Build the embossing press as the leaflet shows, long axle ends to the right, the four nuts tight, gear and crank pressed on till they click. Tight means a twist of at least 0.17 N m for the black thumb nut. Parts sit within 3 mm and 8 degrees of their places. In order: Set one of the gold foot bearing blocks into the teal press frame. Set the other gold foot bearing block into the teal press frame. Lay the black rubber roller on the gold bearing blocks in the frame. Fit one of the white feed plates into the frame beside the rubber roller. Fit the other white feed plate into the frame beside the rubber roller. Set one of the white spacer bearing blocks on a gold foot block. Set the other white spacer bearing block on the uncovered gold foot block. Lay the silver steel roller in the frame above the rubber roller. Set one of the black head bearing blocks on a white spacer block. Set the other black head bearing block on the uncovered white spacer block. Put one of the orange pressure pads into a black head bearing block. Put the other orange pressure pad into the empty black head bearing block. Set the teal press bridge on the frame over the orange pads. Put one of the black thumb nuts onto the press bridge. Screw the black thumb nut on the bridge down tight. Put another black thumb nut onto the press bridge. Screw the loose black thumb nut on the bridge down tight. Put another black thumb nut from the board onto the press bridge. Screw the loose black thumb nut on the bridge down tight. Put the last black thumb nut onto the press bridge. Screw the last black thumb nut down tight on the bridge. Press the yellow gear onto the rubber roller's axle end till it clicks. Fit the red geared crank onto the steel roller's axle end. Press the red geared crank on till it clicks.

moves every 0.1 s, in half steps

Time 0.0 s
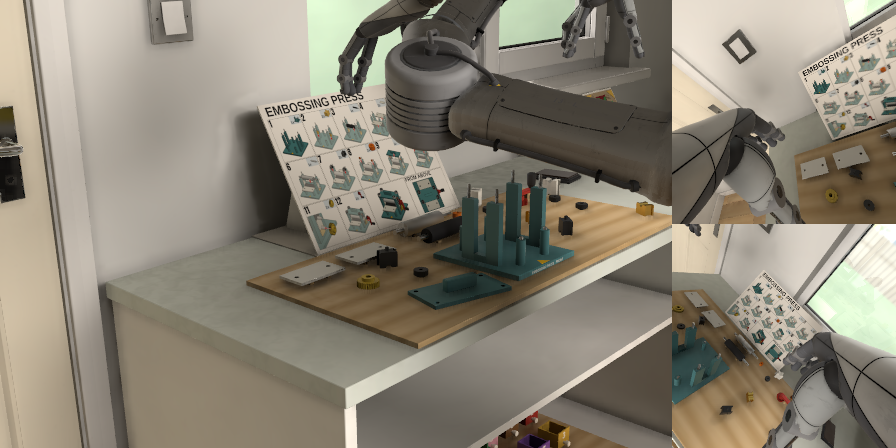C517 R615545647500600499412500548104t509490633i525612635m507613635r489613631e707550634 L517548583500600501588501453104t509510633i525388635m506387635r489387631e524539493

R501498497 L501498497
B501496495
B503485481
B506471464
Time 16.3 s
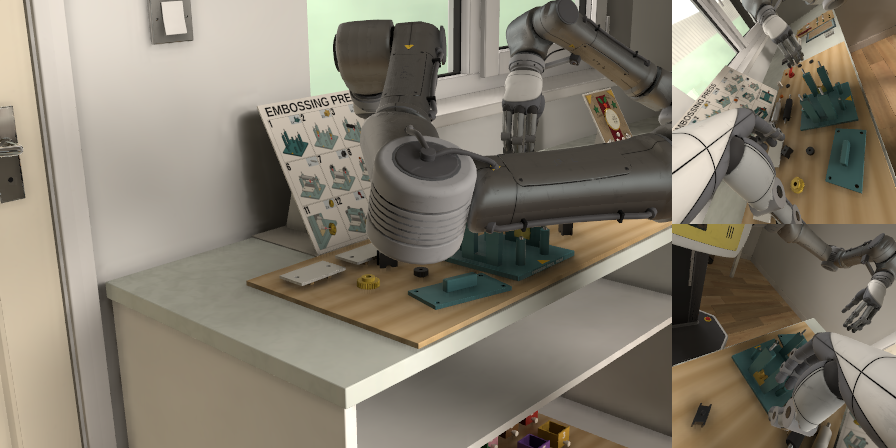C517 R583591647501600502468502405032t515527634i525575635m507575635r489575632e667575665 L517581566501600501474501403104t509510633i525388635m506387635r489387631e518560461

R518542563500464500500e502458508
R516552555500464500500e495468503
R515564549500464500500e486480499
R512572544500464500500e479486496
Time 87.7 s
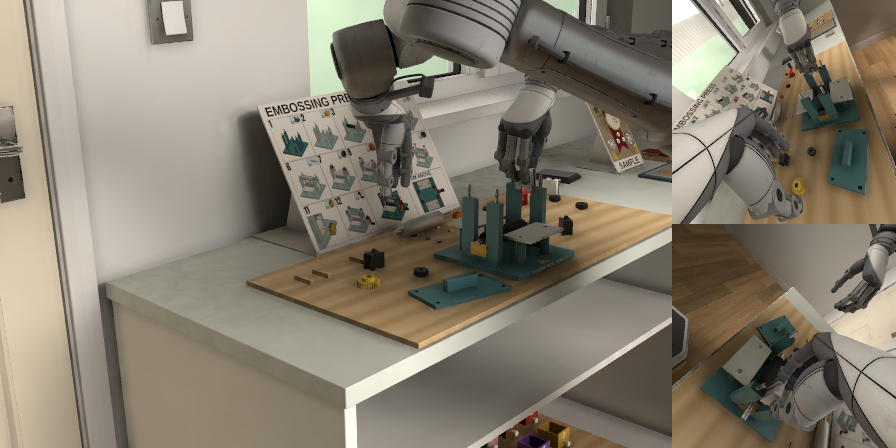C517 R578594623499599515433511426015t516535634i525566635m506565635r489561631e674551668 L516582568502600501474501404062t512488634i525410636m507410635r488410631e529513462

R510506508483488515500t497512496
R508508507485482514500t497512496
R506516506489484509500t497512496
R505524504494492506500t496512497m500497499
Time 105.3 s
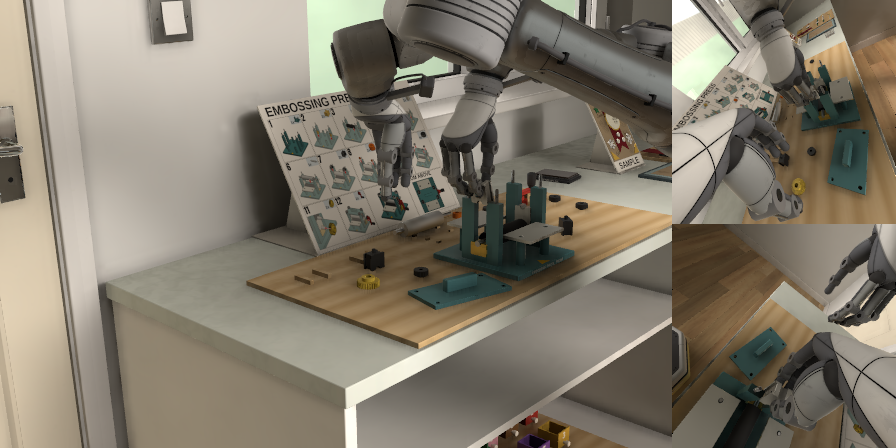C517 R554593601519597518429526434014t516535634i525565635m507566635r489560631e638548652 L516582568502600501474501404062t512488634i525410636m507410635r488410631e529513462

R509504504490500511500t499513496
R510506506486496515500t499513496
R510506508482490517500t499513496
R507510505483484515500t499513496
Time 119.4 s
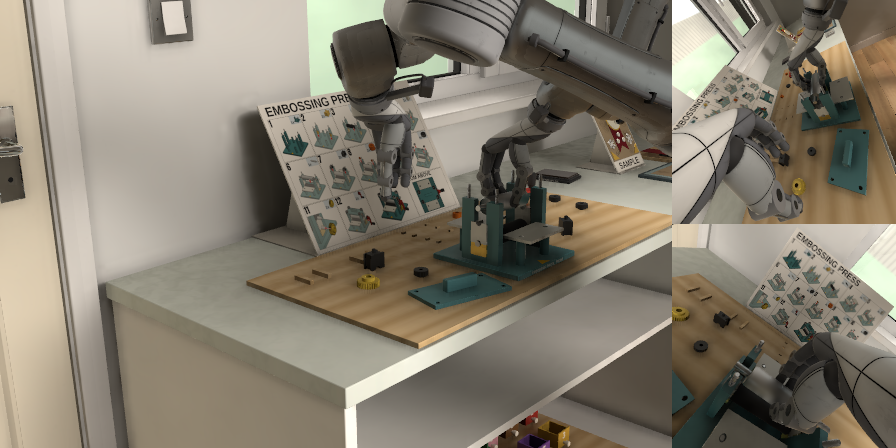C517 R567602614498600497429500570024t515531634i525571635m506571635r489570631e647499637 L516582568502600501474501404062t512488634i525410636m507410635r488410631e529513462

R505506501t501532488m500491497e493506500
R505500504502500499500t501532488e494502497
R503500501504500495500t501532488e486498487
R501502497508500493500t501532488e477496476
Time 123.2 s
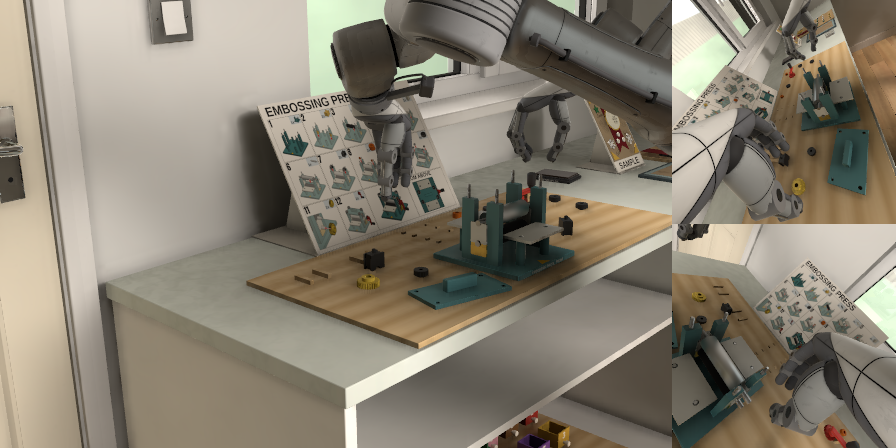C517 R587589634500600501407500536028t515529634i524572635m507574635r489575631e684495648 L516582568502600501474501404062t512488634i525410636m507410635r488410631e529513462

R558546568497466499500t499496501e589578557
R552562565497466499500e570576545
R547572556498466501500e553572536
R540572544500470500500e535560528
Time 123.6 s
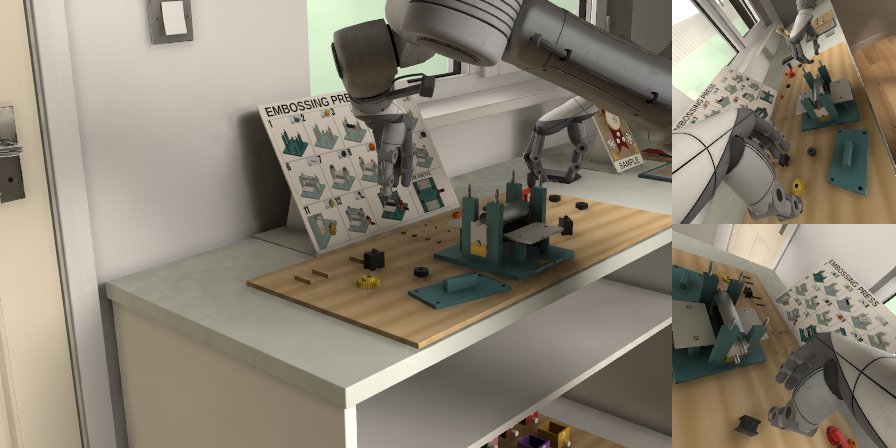C517 R597601646500600500401500514032t515526634i525575635m507575635r489575631e701511658 L517582568502600501474501404062t512488634i525410636m507410635r488410631e529513462

R534566534500476500500e522550522
R522552522500484500500e510540517
R513534511500490500500e502524511
R506516503e499512505
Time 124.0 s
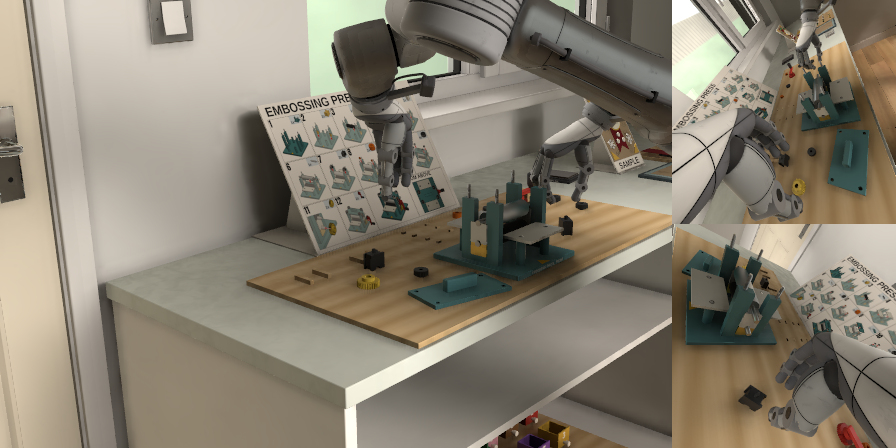C517 R602613652501600500400501499032t515526634i525575635m507575635r489575631e704519661 L517582568502600501474501404062t512488634i525410636m507410635r488410631e529513462

hold
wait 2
R502498499
hold
R502504492
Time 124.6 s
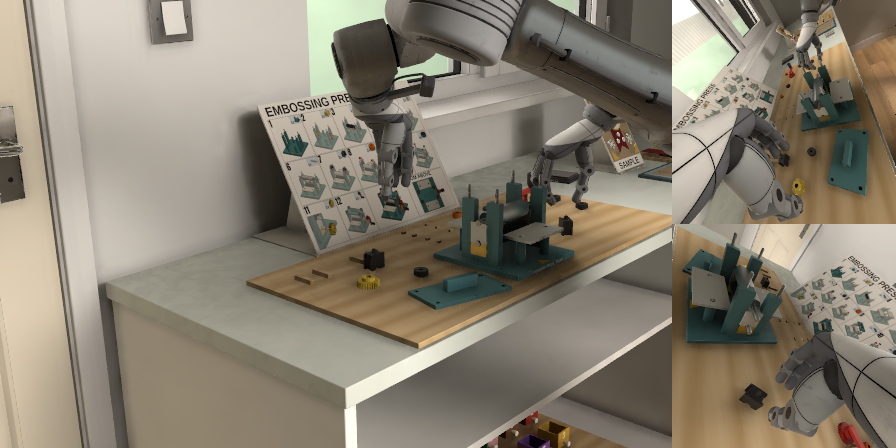C517 R602614652501600500400501500032t515526634i525575635m507575635r489575631e705520662 L517582568502600501474501404062t512488634i525410636m507410635r488410631e529513462

R505516476498500501500
R504524472
R504528479
R504528486
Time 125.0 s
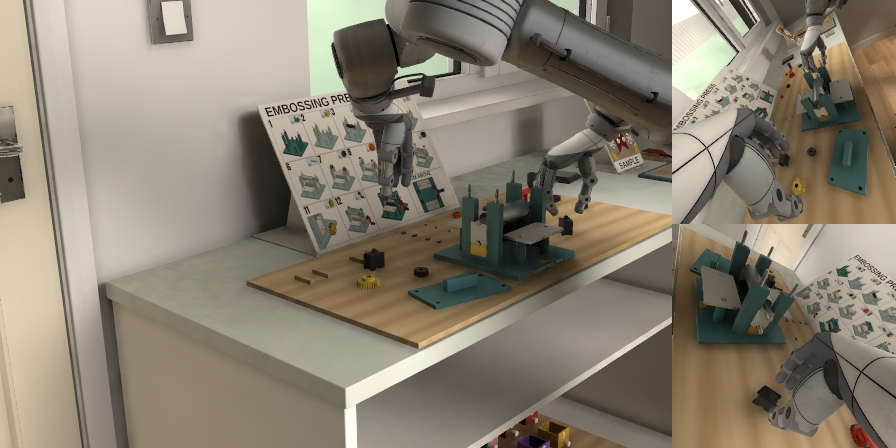C517 R603618647500600500400500500032t515526634i525575635m507575635r489575631e705526664 L517582568502600501474501404062t512488634i525410636m507410635r488410631e529513462

R502526492
R500518496
R501508497
hold
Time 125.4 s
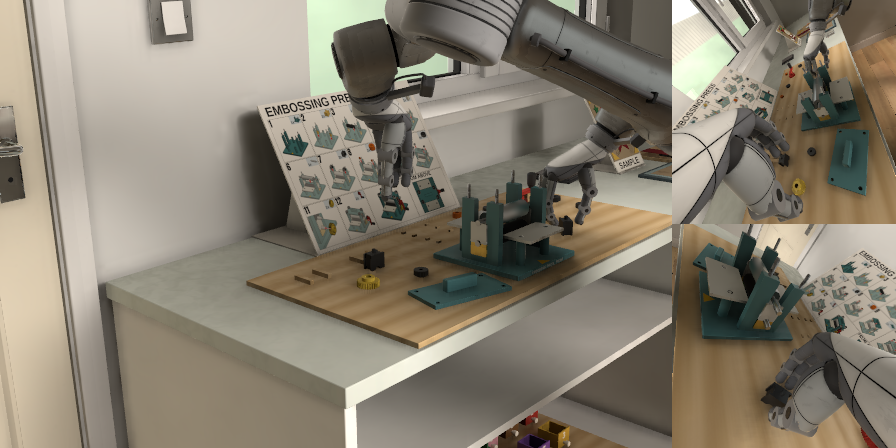C517 R602623646500600499400500500032t515526634i525575635m507575635r489575631e704530665 L517582568502600501474501404062t512488634i525410636m507410635r488410631e529513462

hold
Rt501504500i500497500m500496500r500497500
Rt501507500i500494500m500493500r500494500
Rt502510500i500491500m500490500r500491500
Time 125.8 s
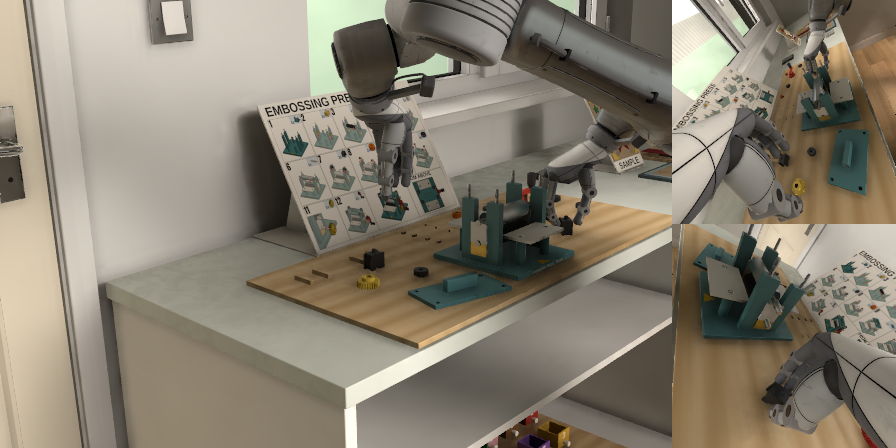C517 R603623646500600499400500500023t515531634i525571635m507570635r489571631e704530665 L517582568502600501474501404062t512488634i525410636m507410635r488410631e529513462

Rt501509500i500490500m500495500r500490500
Rt501503500i500495500m500495500r500496500
Ri500499499m500498499r500495500
Rt501507497i499497498m500497498
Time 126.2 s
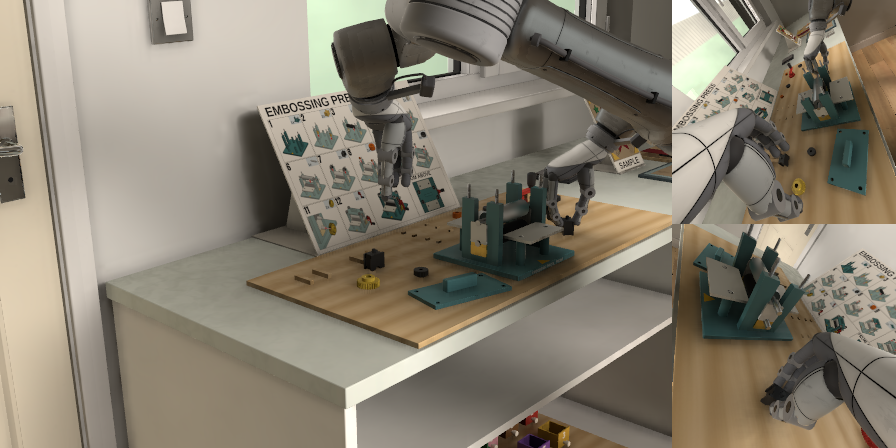C517 R603622646500600499400500500017t516533635i525566636m507566636r489564631e704530665 L517582568502600501474501404062t512488634i525410636m507410635r488410631e529513462

Rt501514496i499495498m500497498
Rt501515495i499493498m500496498
Rt501513496r500499500
Rt501512496i499492497m499494498
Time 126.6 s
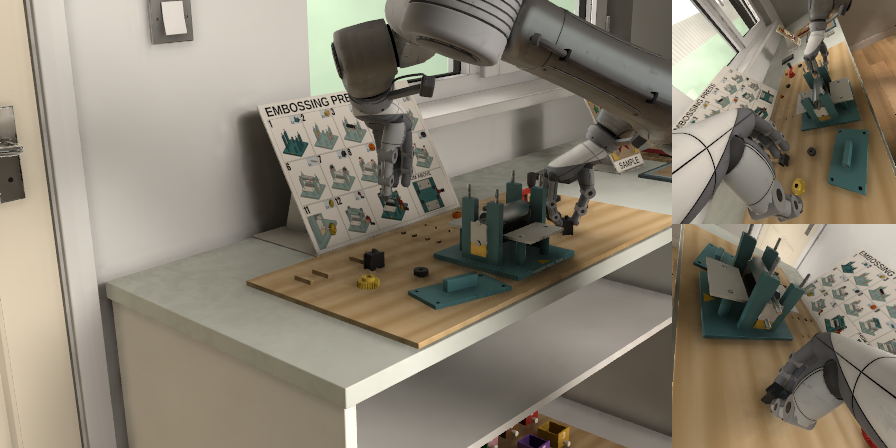C517 R603623646500600499400500500015t516536634i525567635m507566635r489561631e704530665 L517582568502600501474501404062t512488634i525410636m507410635r488410631e529513462

Rt501512496
Rt501512496
R501486497t501513496i499493498
R500466496500496500500t501513496
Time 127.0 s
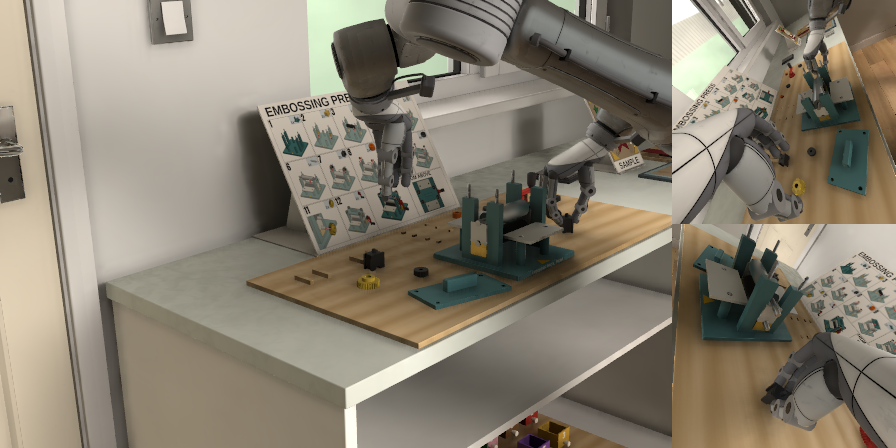C517 R603621646500600499400500499015t516535634i525566635m506566635r489561631e704529665 L517582568502600501474501404062t512488634i525410636m507410635r488410631e529513462

R496442493500488496500t501513496
R487418489500480493500t501513496e466402466
R477406484501472490500t501513496i499492498e458400460
R474404476502468487500t500513496e453414460
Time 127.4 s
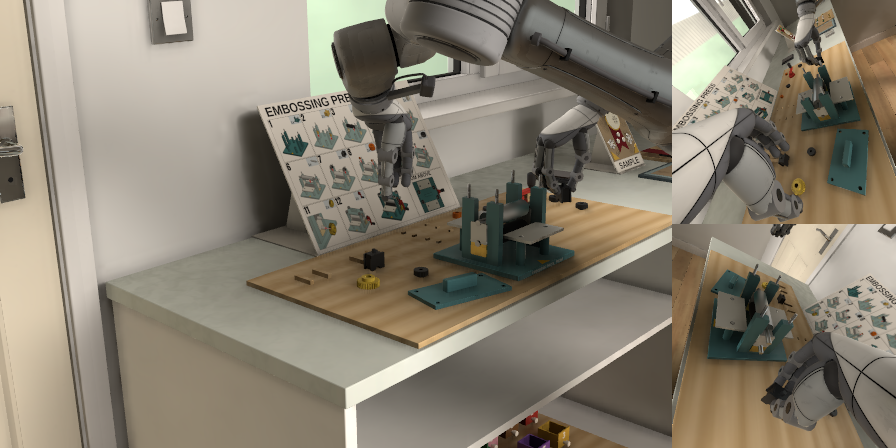C517 R599604644505600500402505482014t516535634i525566635m506566635r489561631e700512659 L517582568502600501474501404062t512488634i525410636m507410635r488410631e529513462

R473410465504466486500t500513497e454440469
R470418460504464486500t500513496e453468483
R464430458504462486500t500513496e447486492
R459446457505462488500t500513496e434494494
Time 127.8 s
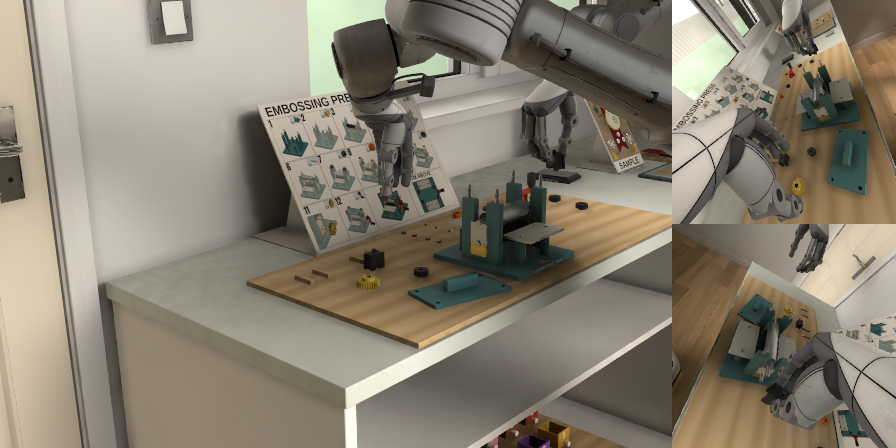C517 R593589637513599505409514460014t516535634i525566635m506566635r489561631e691503654 L517582568502600501474501404062t512488634i525410636m507410635r488410631e529513462

R453462456505464488500t500513496e423500494
R449474453505464488500t500513496e413504490
R451492452506466490500t500513496e410508488
R453514456507468492500t500513496e412516489
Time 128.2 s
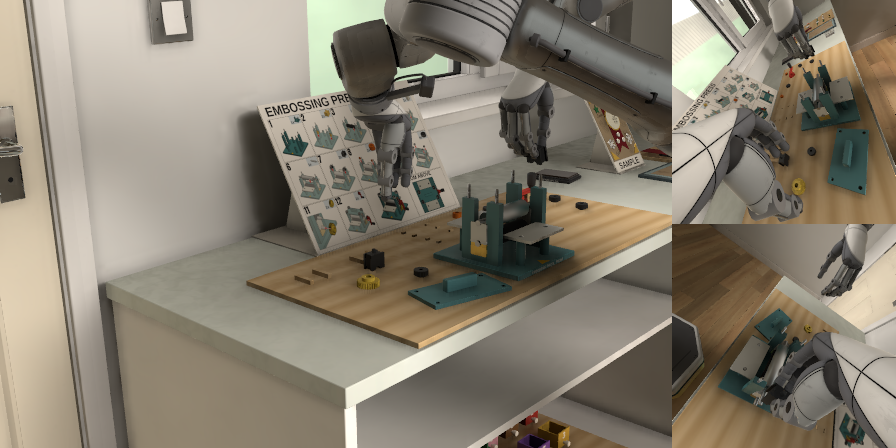C517 R581584626519597514427524436014t516535634i525566635m506566635r489561631e674503652 L516582568502600501474501404062t512488634i525410636m507410635r488410631e529513462

R464528466504476495500t500513496e426520492
R480534482501486497500t500513496e454520497
R494528494t500513496e478516501
R502514499t500513496e490510503
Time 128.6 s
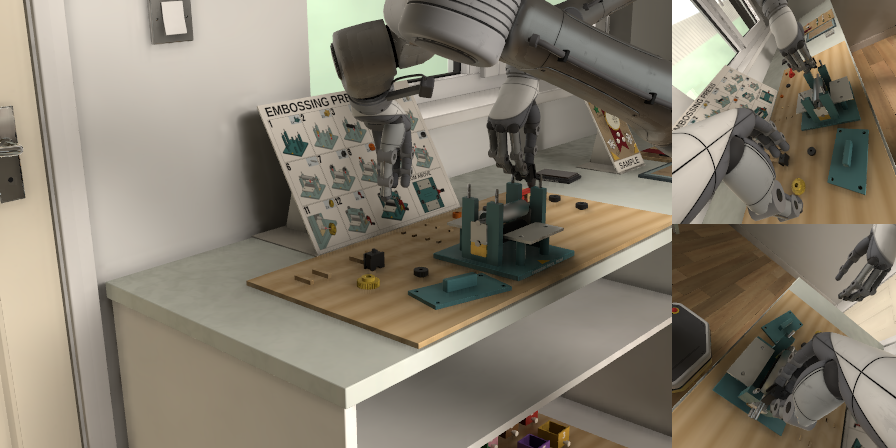C517 R577591623520596517434527430014t516535634i525566635m506566635r489561631e663506651 L516582568502600501474501404062t512488634i525410636m507410635r488410631e529513462

Rt500513496e497504502
Rt499513496
Rt499513496
R502502499t499513496
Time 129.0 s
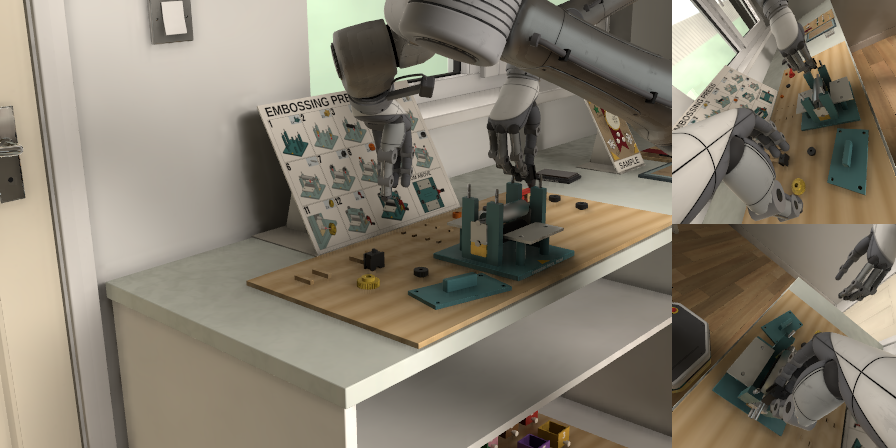C517 R577591623520596517434526430014t516535634i525566635m506566635r489561631e663506651 L516582568502600501474501404062t512488634i525410636m507410635r488410631e529512462

R502510499t499513496
R504514500t499513496
R504510500t499513496m500495498
R505504501t499512496
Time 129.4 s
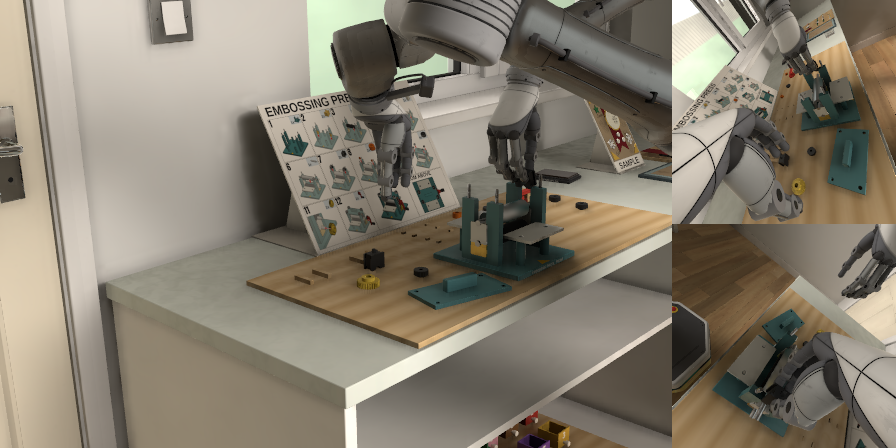C517 R577593622520596517434526430014t516535634i525566635m506566635r489561631e663507651 L516582568502600501474501404062t512488634i525410636m507410635r488410631e529512462

R508500502t499512496
R508498502t499512496
R505498501t499513496
Rt499513496
Rt499513496
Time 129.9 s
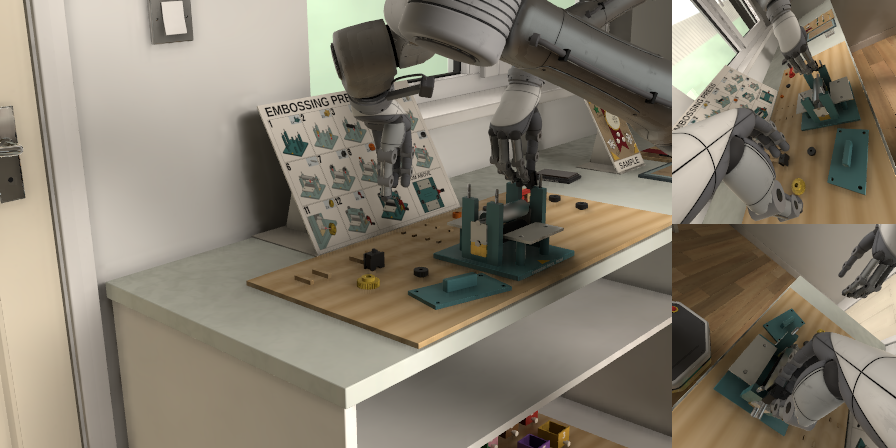C517 R578593623520596517434526430014t516535634i525566635m506566635r489561631e663507651 L516582568502600501474501404062t512488634i525410636m507410635r488410631e529512462

Rt499512496
R504500502498498501500t499512496
R506504506494500501500t498512496
R507506508489500504500t498513496
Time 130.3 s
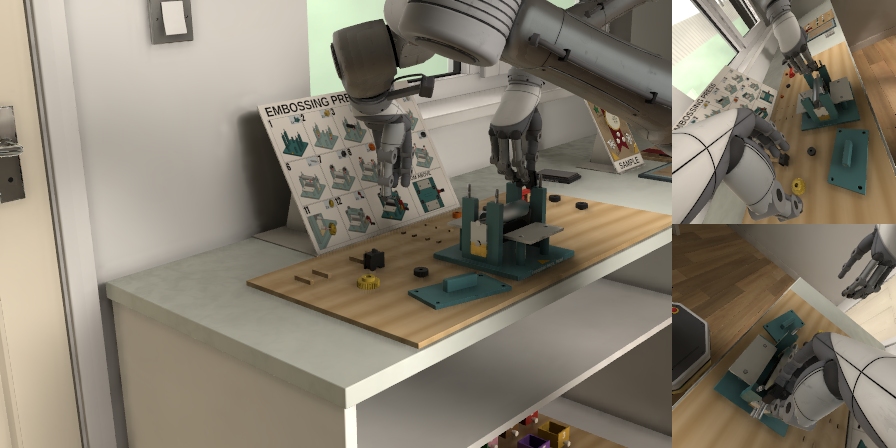C517 R578594623519597515434524429015t516535634i525566635m506566635r489561631e664509653 L516582568502600501474501404062t512488634i525410636m507410635r488410631e529512462

R508506507484496512500t498513497
R511508507484490516500t498513496m500496499
R510510506483482515500t498513496
R506512503490486511500t498513496
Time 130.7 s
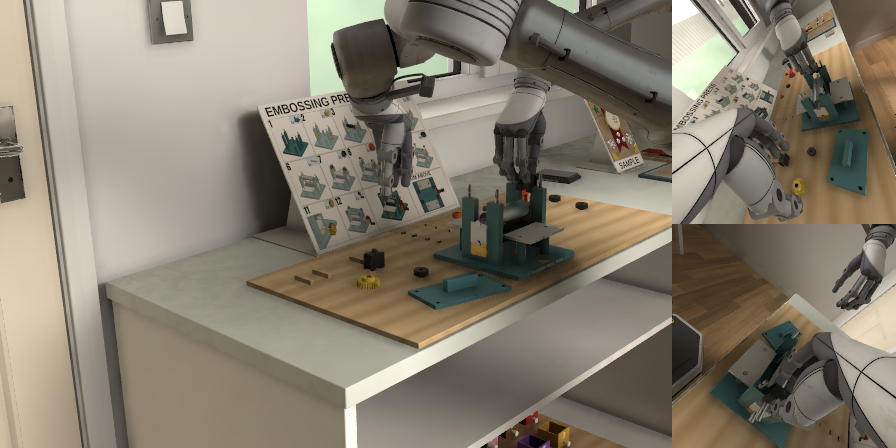C517 R579595624509600505438509422015t516535634i524566635m506565635r489561631e670517659 L517582568502600501474501404062t512488634i525410636m507410635r488410631e529512462

R505512501504502502500t498513496
R504512500511512498500t498513496
R505510497510512497500t498512496e490478487
R504510500506506499500t498512496e490488492
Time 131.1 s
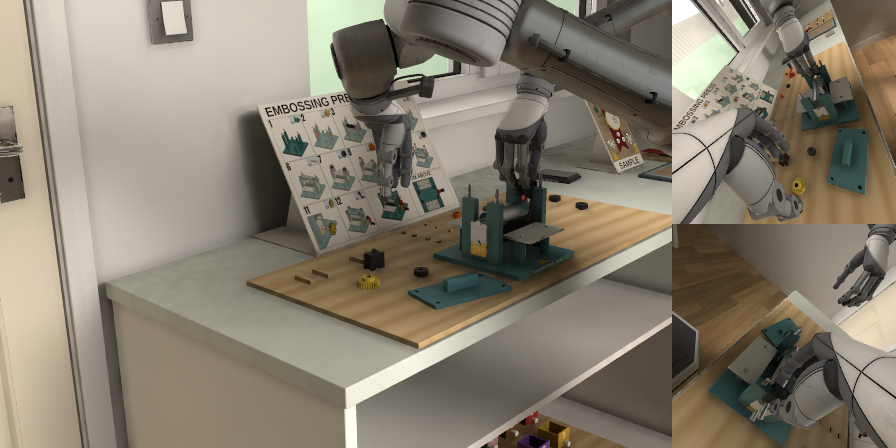C517 R579598624508599508435511425015t516535634i524567635m506566635r489561631e670515658 L516582568502600501474501404062t512488634i525410636m507410635r488410631e529513462

R505512501501502502500t498512496e495500499
R506514503496500505500t498512496
R506512503490500511500t498512496r500498499
R509510504488500512500t498512496
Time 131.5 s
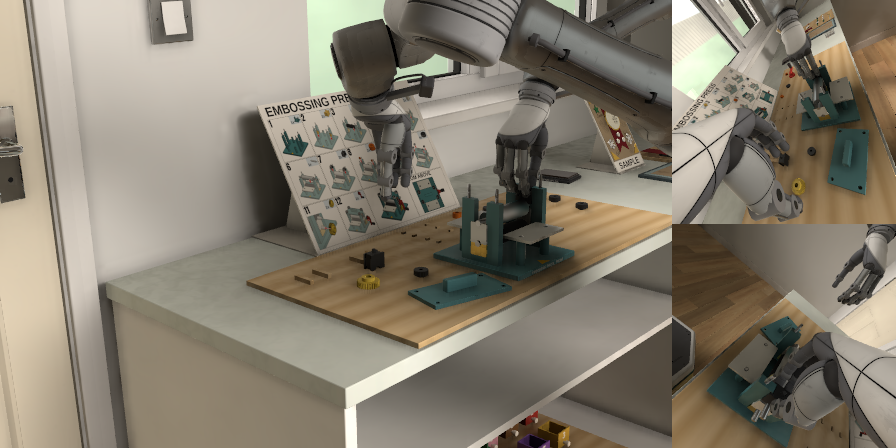C517 R579600624506600506433509426015t516535634i524566635m506566635r489562631e672517659 L516582568502600501474501404062t512488634i525410636m507410635r488410631e529512462

R509508504491500508500t498512496
R505506501495500503500t497512496
Rt497512496
Rt497512496r500498499
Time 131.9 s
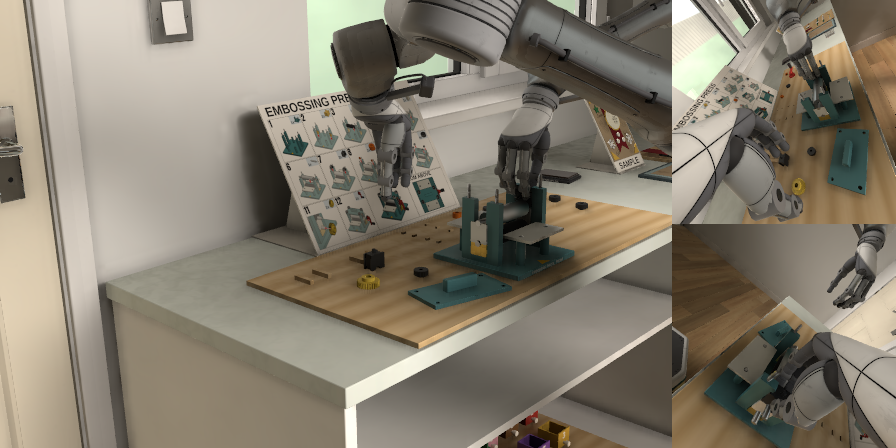C517 R579602624501600501433501426015t516536634i525566635m506566636r489562631e674520661 L516582568502600501474501404062t512488634i525410636m507410635r488410631e529512462

Rt497512496
Rt497512496
Rt498507498i500495498m500497499r500499500 L500504507500494500500t501496500i500503500m500503500r500503501
Rt500501500i500499500m500499500r500499500 L493516520500482500500t501493500i500506500m500507500r500507501
Rt500499500i500501500m500501500r500501500 L491526533498472501500t502490500i500509500m500510500r500510500
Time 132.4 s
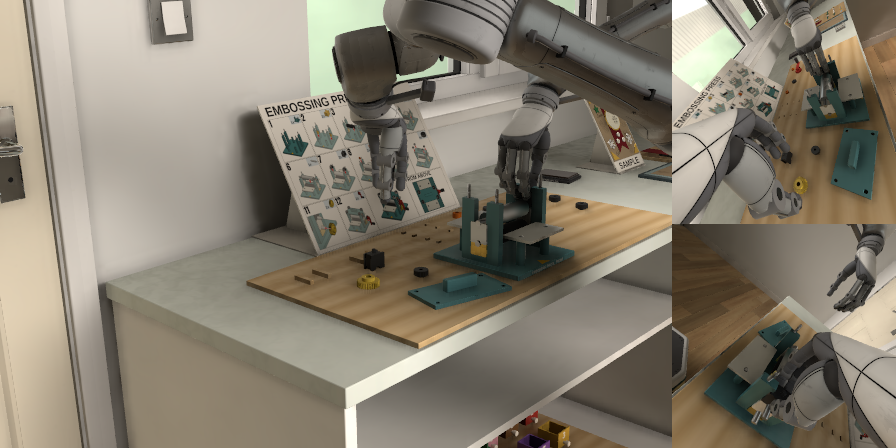C517 R579602624501600501433501426016t516535634i525567636m506567636r489562631e674520661 L515585571502600501483501402053t513483634i525414636m507415636r488414632e529512464

L492534537498466501500t502489500i500511500m500511500r500511500
R504492500t500499500i500501500m500501500r500501500 L491538540501464502500t500499500i500502500m500501500r500505500
R504472500t500499500i500501500m500501500r500501500 L489536541501464502500t501489498i499507499m500504499r500505500e489498548
R507446505502500499500t499496500i500504500m500504500r500504500 L491534544501464502500t500501500i500503500m500503500r500502500e480520544
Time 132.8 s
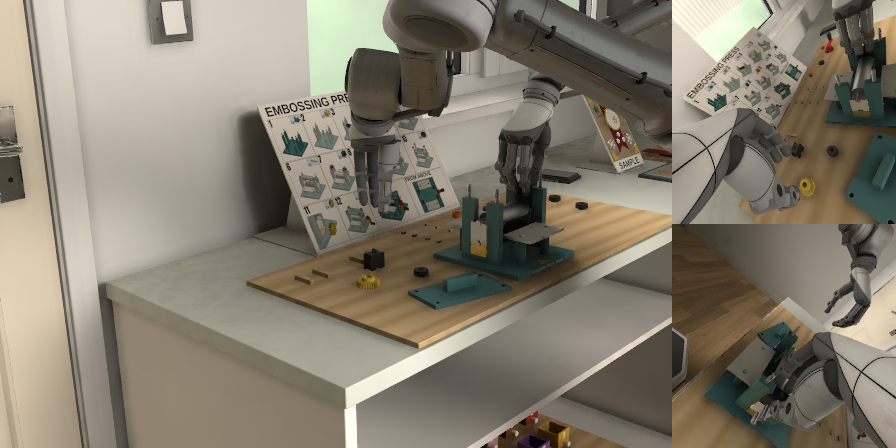C517 R580598625501600501433501426019t516534634i525569636m506568636r489564631e675519661 L512593580502600500509500400036t515474634i525423635m507421635r488423631e528510473

R513422511503502498500t499494500i500506499m500507499r500506499 L493536543503464501500t500497500i500505500m500505500r500503500e477530544
R529422525502510496500i500504499m500505499r500510500 L495536542503464501500t500495500i500504500m500502500
R552440553501524497500i500502500r500507500e571472495 L493536543503464501500t501482496i499510498m500504499
R569466575500532500500e591484498 L491536544503464501500t500500501i500499500m500501500
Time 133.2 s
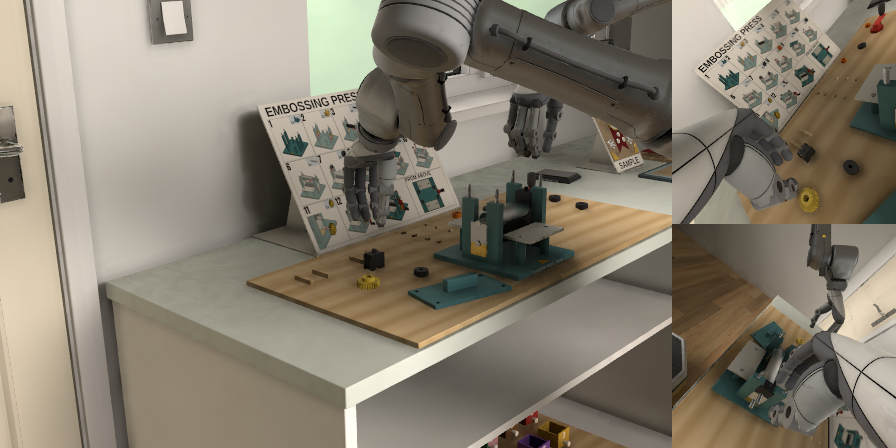C517 R587584633502600502424503435030t515528634i525574635m506574635r489574631e686512659 L510601589502600501536500407020t516464632i524431635m507426635r488425631e523515483

R575486584498534501500e595498500 L489538544501464502500t499505501i500497500
R575498584498536501500i500499500e591506498 L488538542501464502500
R577502580498536501500e591508493 L487536540501464502500m500499500
R576500574500534500500e584510490 L488532535503466501500
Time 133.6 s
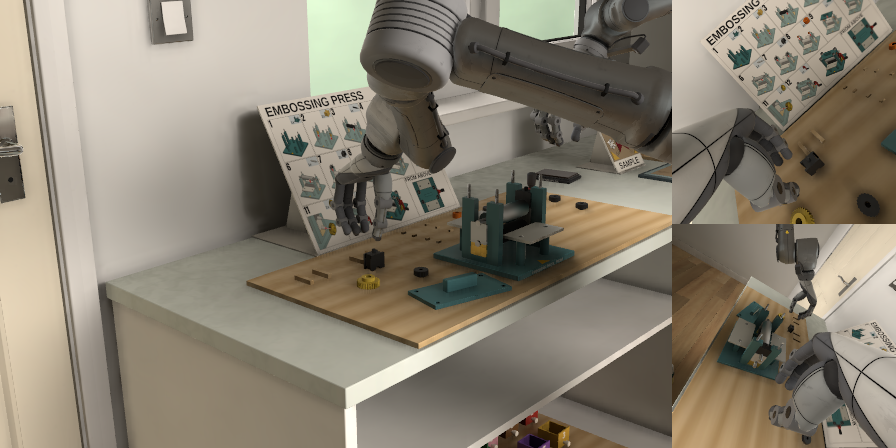C517 R602584650501600500411501454030t515528634i525574635m506574635r489574631e708513658 L508609597502600501557500418031t515473634i524426635m507426635r488425631e520523494

R567496567501530502500e572510488 L489524529503472501500
R554494557501524502500 L493518520501482502500
R538496541502518499500
R522498522502512499500 L500500500500498500500
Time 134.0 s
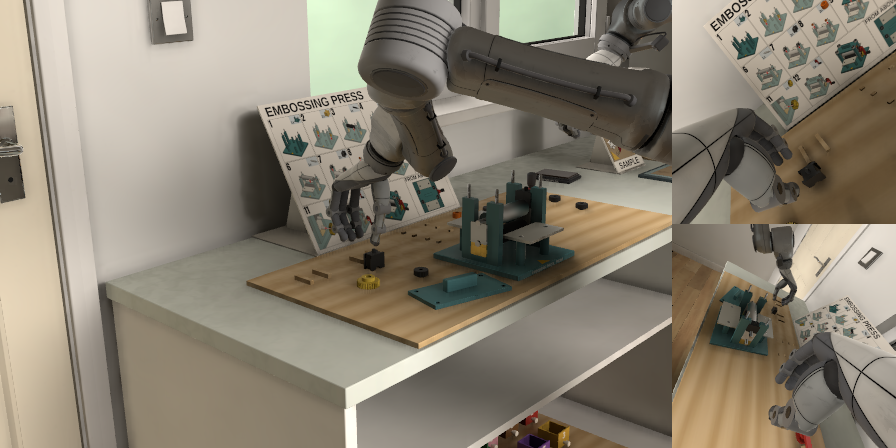C517 R614583663500600500404500473030t515528634i525573635m506574635r489574631e722515655 L507612602502600502568500426032t515473634i524426635m507425635r488425631e519526501

hold
R502498499
hold
hold
hold
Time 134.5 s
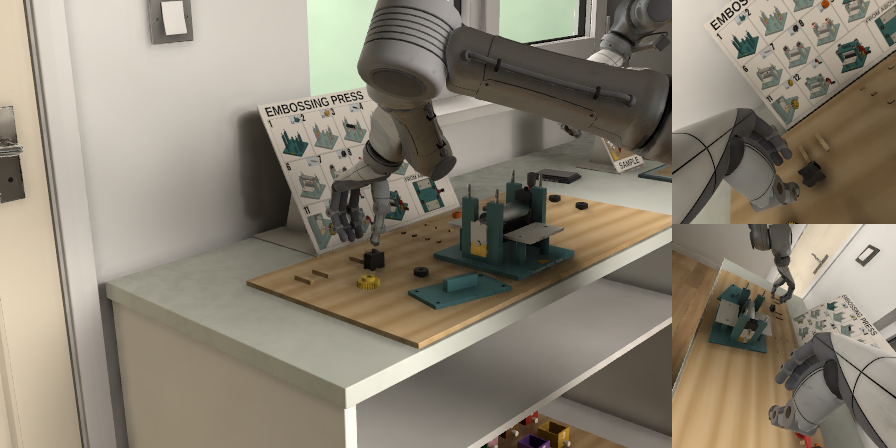C517 R615583664500600500403500474030t515528634i525573635m506574635r489574631e723515655 L507613602502600502568500427032t515473634i524426635m507425635r488425631e519526501

hold
R500498496
hold
hold
hold
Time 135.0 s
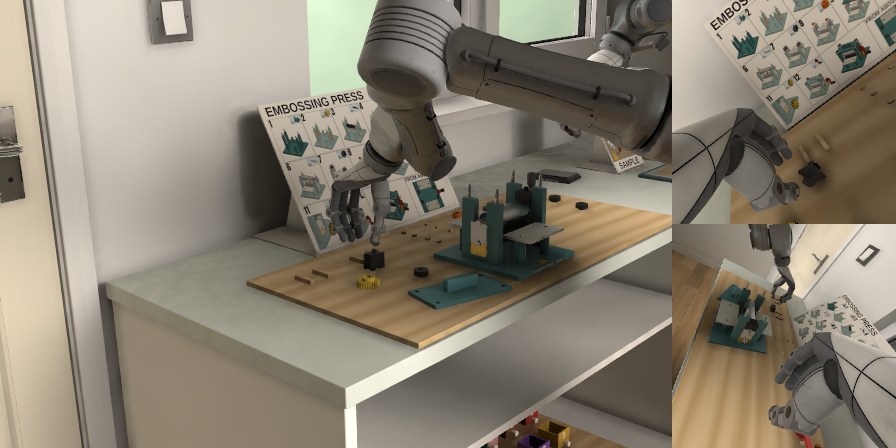C517 R614583663500600500403500474030t515528634i525573635m506574635r489574631e723515655 L506613602502600502568500427032t515473634i524426635m507425635r488425631e519526501

L511510507501500502500
L518522515
R501498497 L517530513
L511530510
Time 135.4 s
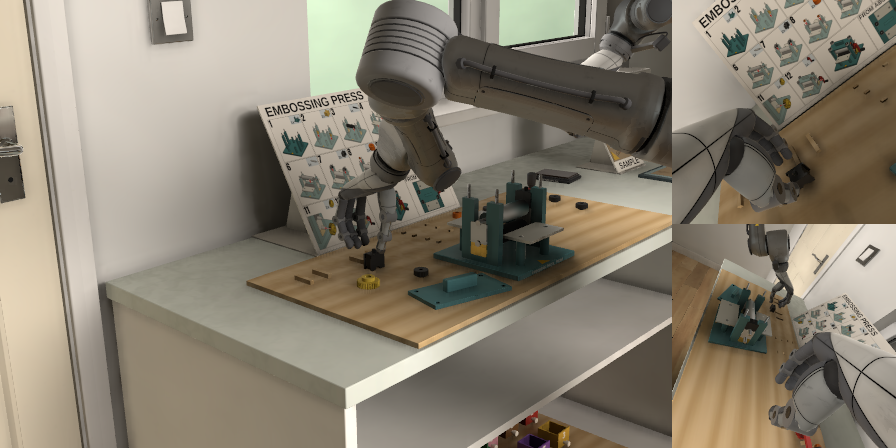C517 R614583663500600500403500474030t515528634i525573635m506574635r489574631e723515655 L509617604501600502568501427032t515473634i524426635m507425635r488425631e519529505

L506528503
L503522498
hold
L501502497
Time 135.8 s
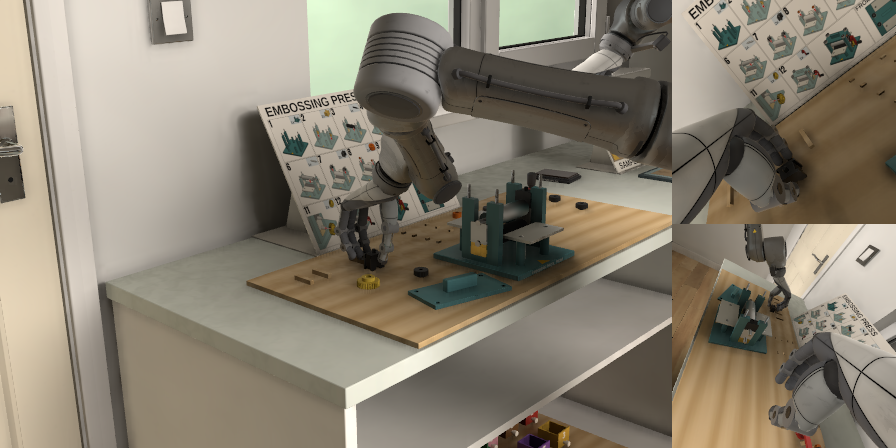C517 R614583663500600500403500474030t515528634i525573635m506574635r489574631e723515655 L510622605501600502568501427032t515473634i524426635m507425635r488425631e518533506

hold
Lt501496500i500502500m500503500r500504500
Lt501493500i500506500m500507500r500507500
Lt502490500i500509500m500510500r500510500
Lt501496500i500510500m500507500r500506500
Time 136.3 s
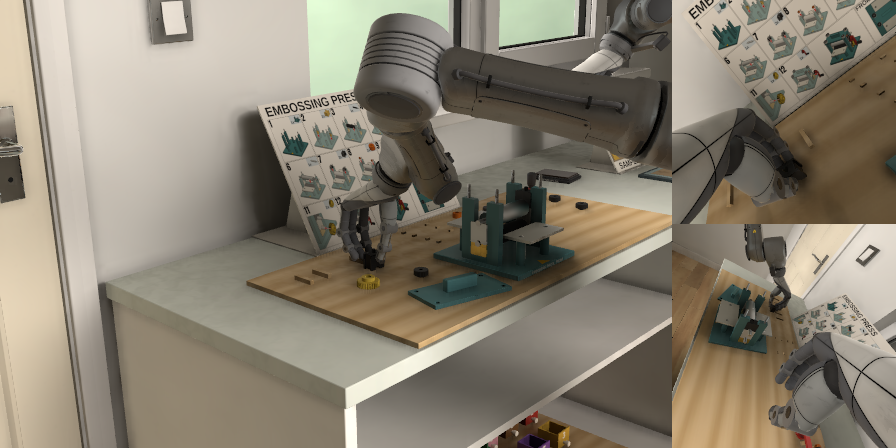C517 R614583663500600500403500474030t515528634i525573635m506574635r489574631e723515655 L510622605501600502568501427020t516467634i525431635m507432635r488432632e518533506

Lt501496500i500504500m500505500r500506500
Lt500497499i500500499m500501500
Lt501490497i500501499m500501499
Lt501485495i499505498m500502498
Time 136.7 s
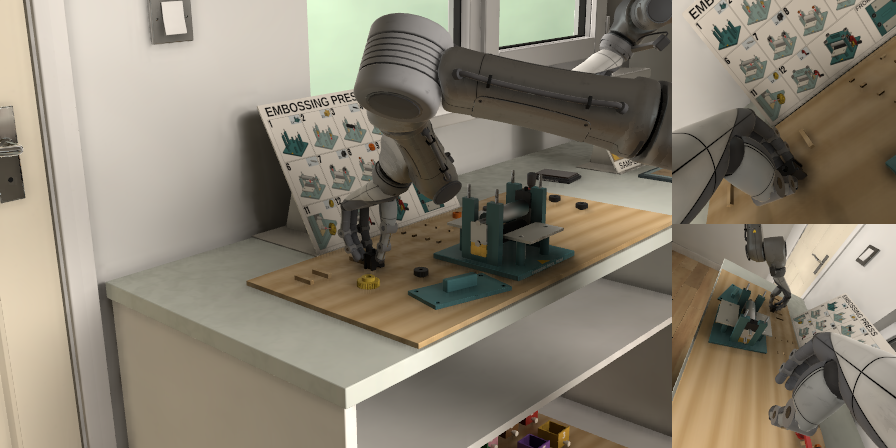C517 R614583663500600500403500474030t515528634i525573635m506574635r489574631e723515655 L510622605501600502568501427016t516464634i525433635m507433636r488437632e518533506

Lt501486496i499507498m500504498
Lt501488497i499508498m499506498r500501500
Lt501489497
Lt501488497
